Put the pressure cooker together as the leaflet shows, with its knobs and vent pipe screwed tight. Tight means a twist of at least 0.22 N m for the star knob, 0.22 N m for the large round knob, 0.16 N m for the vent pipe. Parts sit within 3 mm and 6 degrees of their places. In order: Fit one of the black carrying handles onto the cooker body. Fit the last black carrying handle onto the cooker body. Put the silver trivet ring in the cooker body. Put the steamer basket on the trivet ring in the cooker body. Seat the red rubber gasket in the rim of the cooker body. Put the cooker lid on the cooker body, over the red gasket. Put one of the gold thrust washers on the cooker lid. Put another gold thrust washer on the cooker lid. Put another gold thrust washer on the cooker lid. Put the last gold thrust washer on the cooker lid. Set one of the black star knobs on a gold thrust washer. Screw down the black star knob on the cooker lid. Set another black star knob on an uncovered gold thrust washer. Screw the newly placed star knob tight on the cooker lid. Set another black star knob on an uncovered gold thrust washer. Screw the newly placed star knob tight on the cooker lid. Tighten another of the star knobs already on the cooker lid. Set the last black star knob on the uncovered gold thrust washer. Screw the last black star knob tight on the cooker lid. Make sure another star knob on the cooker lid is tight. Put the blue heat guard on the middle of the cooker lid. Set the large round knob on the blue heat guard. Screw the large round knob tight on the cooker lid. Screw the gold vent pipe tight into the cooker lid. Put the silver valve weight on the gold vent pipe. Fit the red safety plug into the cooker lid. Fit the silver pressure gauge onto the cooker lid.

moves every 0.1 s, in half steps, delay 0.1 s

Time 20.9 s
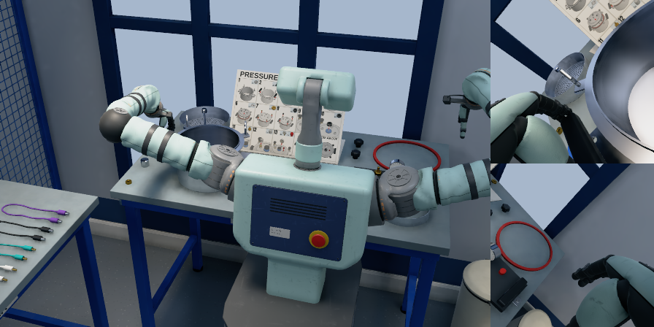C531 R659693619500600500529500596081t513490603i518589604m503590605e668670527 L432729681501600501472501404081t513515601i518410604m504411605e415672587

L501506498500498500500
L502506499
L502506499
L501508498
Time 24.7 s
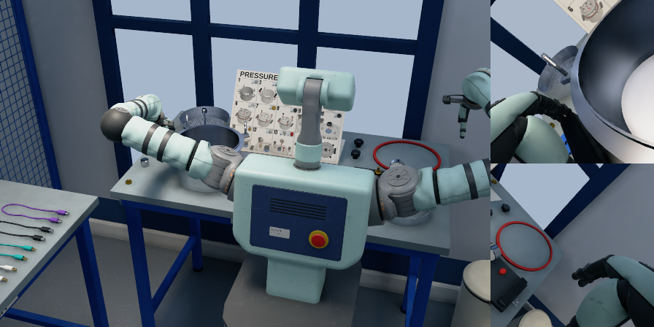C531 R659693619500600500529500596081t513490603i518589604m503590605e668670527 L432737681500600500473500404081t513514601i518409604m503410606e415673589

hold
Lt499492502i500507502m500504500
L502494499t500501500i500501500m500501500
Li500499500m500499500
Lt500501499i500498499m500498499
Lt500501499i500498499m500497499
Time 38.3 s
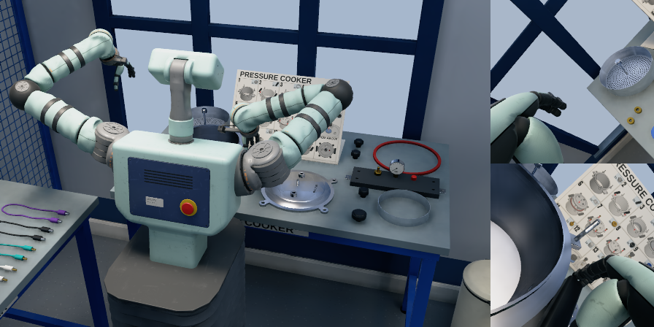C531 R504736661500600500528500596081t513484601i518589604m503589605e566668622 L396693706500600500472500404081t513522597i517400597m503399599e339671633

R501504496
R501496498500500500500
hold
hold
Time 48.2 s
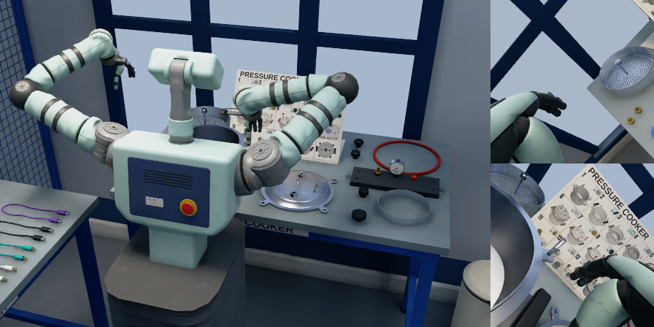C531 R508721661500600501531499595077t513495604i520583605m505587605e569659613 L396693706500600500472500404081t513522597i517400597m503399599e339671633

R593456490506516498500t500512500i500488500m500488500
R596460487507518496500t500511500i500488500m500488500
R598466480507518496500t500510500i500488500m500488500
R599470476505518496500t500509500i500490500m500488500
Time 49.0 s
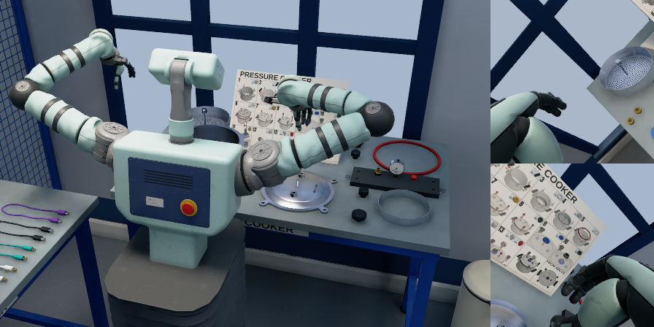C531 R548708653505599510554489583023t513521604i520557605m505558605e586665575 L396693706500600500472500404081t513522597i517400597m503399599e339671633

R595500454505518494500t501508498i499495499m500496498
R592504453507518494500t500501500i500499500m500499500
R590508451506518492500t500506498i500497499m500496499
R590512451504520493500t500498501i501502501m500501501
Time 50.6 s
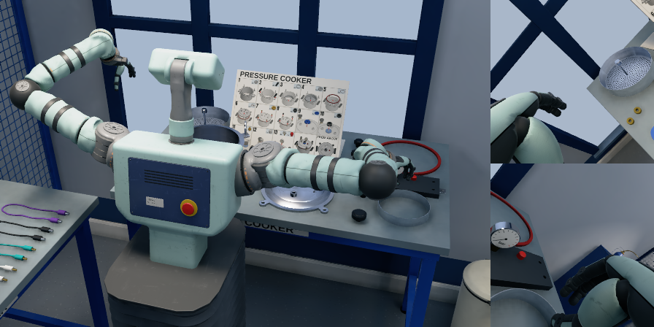C531 R623739619529595515585467542020t513523604i520555606m505556605e579681532 L396693706500600500472500404081t513522597i517400597m503399599e339671633

R511514495
hold
hold
hold
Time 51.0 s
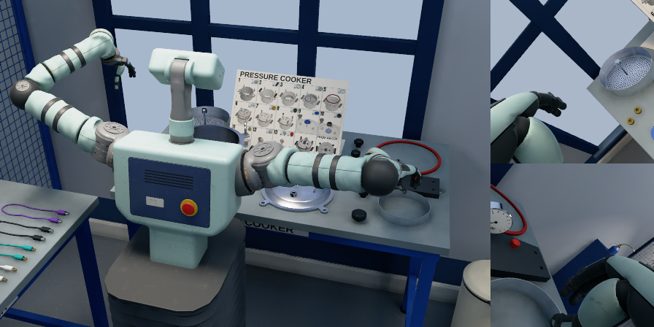C531 R627744617531594514586466538020t513523604i520555606m505556605e580681534 L396693706500600500472500404081t513522597i517400597m503399599e339671633

hold
hold
hold
R498496501
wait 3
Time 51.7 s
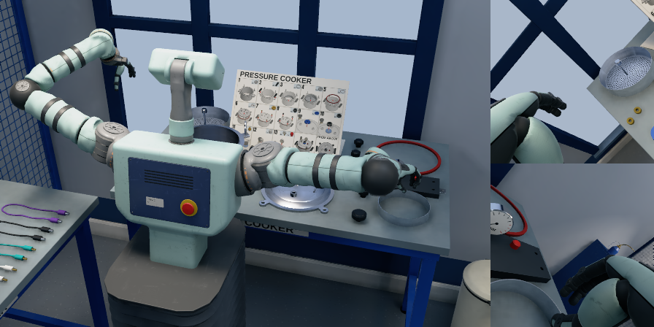C531 R626744618531594514586466538020t513523604i520555606m505556605e580681535 L396693706500600500472500404081t513522597i517400597m503399599e339671633

B500504500
B501517498
B503530497
B503536497
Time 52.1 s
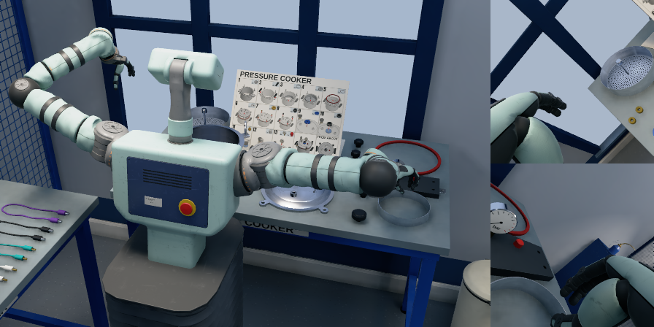C531 R624745618530594514586467538020t513523604i520555606m505556605e577681535 L394692707499600501472500404081t513522597i517400597m503399599e336671635

B503532497
B502519498
hold
hold
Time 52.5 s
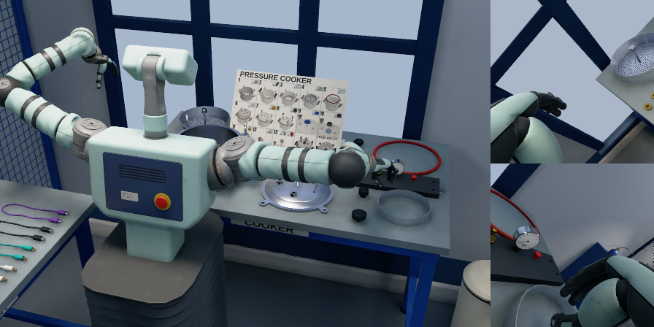C531 R609742623532594513586465538020t513523604i520555606m505556605e565681539 L379694713501600500471500404081t513522597i517400597m503399599e325671640

hold
hold
hold
hold
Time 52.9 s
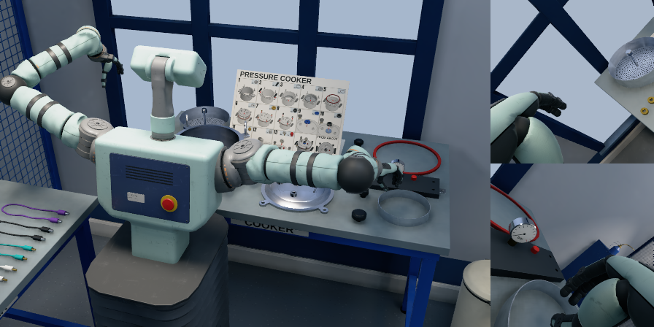C531 R613744621530594514586467537020t513523604i520555606m505556605e565681539 L384693711499600500471500404081t513522596i517400597m503399599e325671640

hold
hold
hold
R496502487
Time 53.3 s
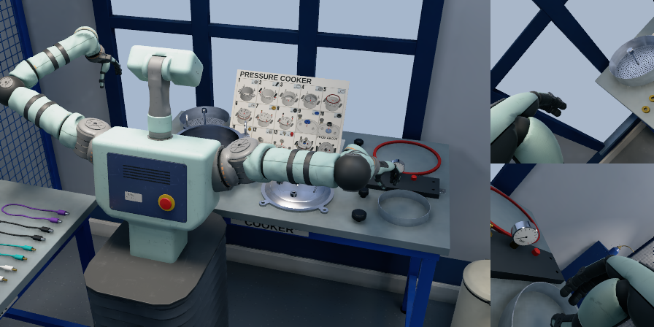C531 R612744622531594514586466538020t513523604i520555606m505556605e565681539 L383693712500600500471500404081t513522597i517400597m503399599e325671640

R488506472
R479512456e480488475
R475518443e475476474
R481516449e479476479
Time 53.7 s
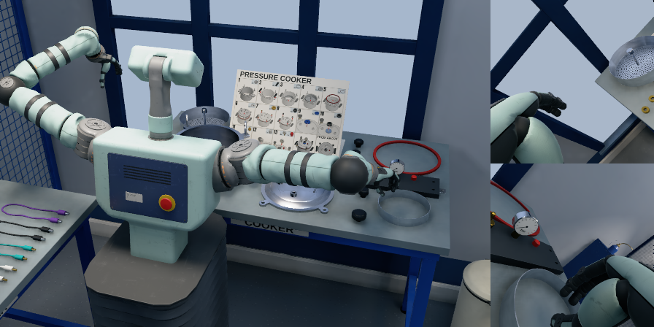C531 R609746615531594514586466538020t513523604i520555606m505556605e563680535 L383693712500600500471500404081t513522597i517400597m503399599e325671640

R486508467e487480491
R493504483
hold
hold
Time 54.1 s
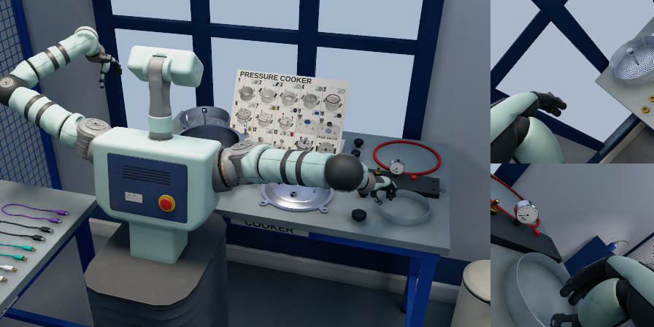C531 R607749609531594514586466538020t513523604i520555606m505556605e559676532 L383693712500600500471500404081t513522597i517400597m503399599e325671640

hold
R497512497499500498500e511496516
R497528497e519492528
R498540499
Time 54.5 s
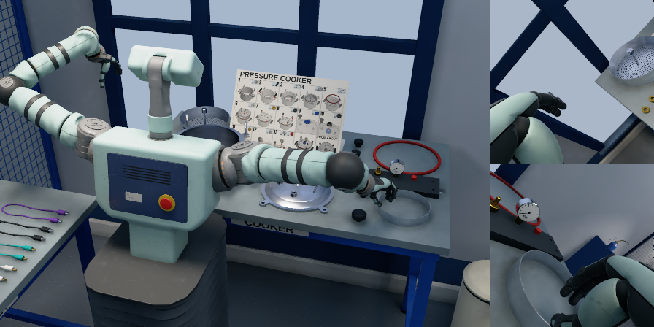C531 R606751608532594514586466538020t513523604i520555606m505556605e560675533 L383693712500600500471500404081t513522597i517400597m503399599e325671640

R498544499
R499534498e520500534
R499522498t500503500i500495499m500497500e516496531
R498510499500502500500t500505500i500493499m500495500
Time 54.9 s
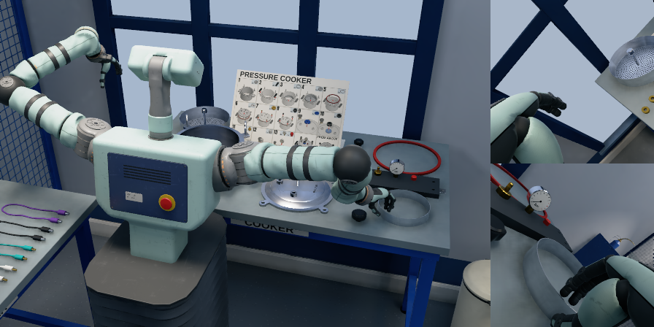C531 R606760608532594514586466538020t513523604i520555606m505556605e564675540 L383693712500600500471500404081t513522597i517400597m503399599e325671640

R498502499m500495500
Rt500504500i500495500m500495500
Rt500504500i500496500m500495500
Rt500504500i499500500m500495500
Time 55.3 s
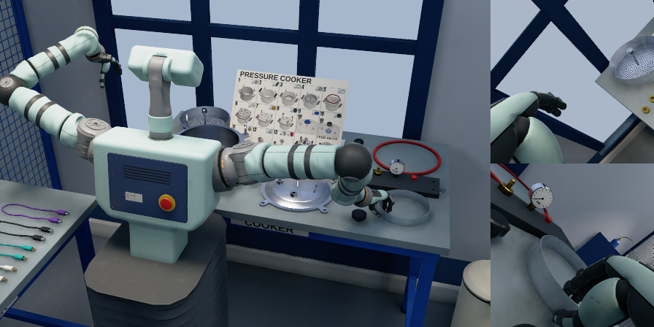C531 R606761609532594513586466537008t513528604i521548605m505550605e565675542 L383693712500600500471500404081t513522597i517400597m503399599e325671640

Rt500504500m500495500
Rt500504500
Rt500505500m500500499
Rt500503499i500499500m500497498
Rt501507497i500496499m500494497
R501494498t501511495i499494498m499491496
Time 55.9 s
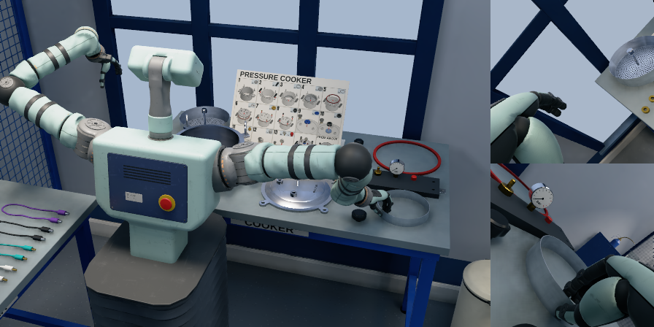C531 R606761609532594513586466537002t513533605i520548605m505547606e565675542 L383693712500600500471500404081t513522597i517400597m503399599e325671640

R504482499t501511495i499495498m499492496
R504464501t501512495m499492496
R509448503t501511496
R514434506
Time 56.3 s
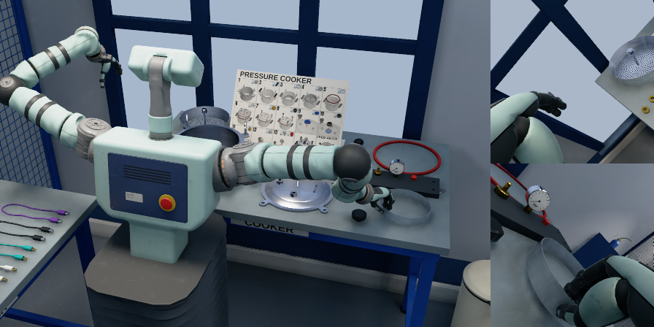C531 R607757609532594513586466537000t513534604i519546604m505545605e564674540 L383693712500600500471500404081t513522597i517400597m503399599e325671640

R514424506i499495498
R510420505
R495416510500496500500
R476412518498490501500e474486475
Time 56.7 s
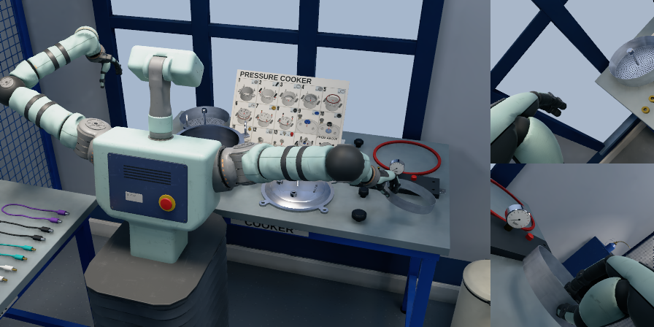C531 R610742610531594513587466537000t513534604i519547605m505546606e559671534 L383693712500600500471500404081t513522597i517400597m503399599e325671640

R452422529499486502500
R435432540499486502500
R426438547497484503500
R427440549497482505500
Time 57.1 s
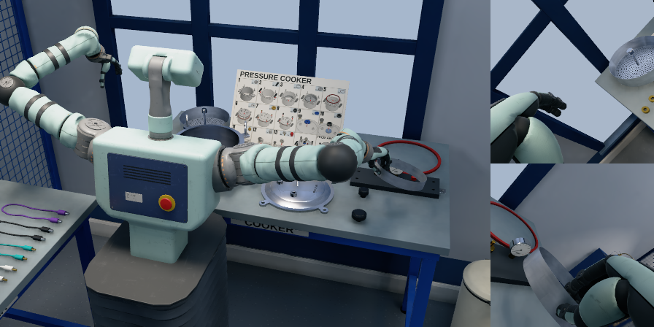C531 R601725617528595514583469545000t513534604i519547605m505546606e554667530 L383693712500600500471500404081t513522597i517400597m503399599e325671640

R427440549499484504500e513502515
R425440550499484504500e521506523
R425438550497482505500e526502532
R426438547497482505500e531502541
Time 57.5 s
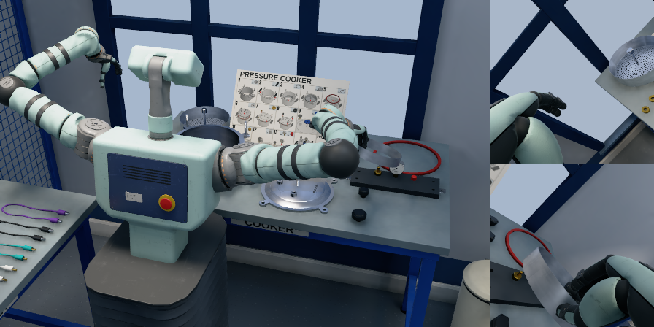C531 R584713628523596515578472556000t513534604i519547605m505545606e556667533 L383693712500600500471500404081t513522597i517400597m503399599e325671640

R425440548497484505500e536504550
R422440546499484504500e539504561
R421442544499484504500e540508571
R419444543497482503500
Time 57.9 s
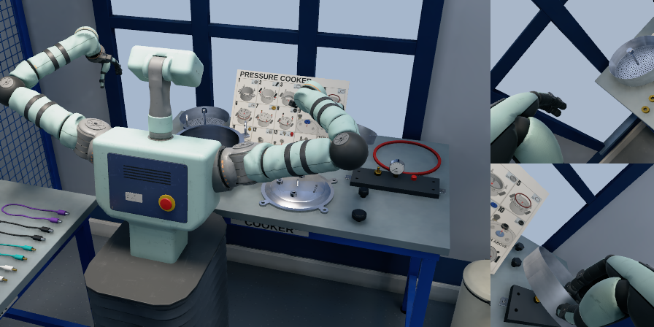C531 R567700638517597515571477566000t513534604i519547605m505546606e564667544 L383693712500600500471500404081t513522597i517400597m503399599e325671640

R416446540497482503500
R413446538497484505500t500510497i499493498
R413448537497484503500
R410450535497484503500
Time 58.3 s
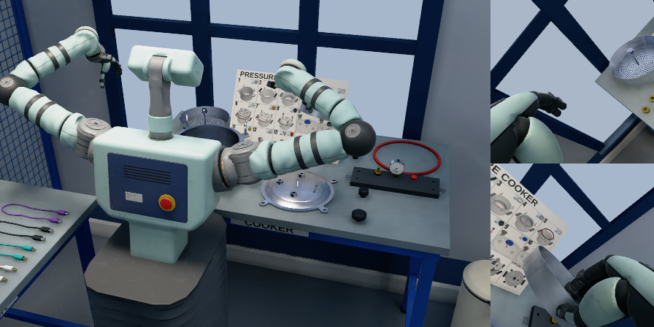C531 R549689647513598514562481576000t513534604i519547605m505545606e572670565 L383693712500600500471500404081t513522597i517400597m503399599e325671640

R408450534497484503500e489476616
R407450532497484503500
R406452528497484503500
R406456528497484503500
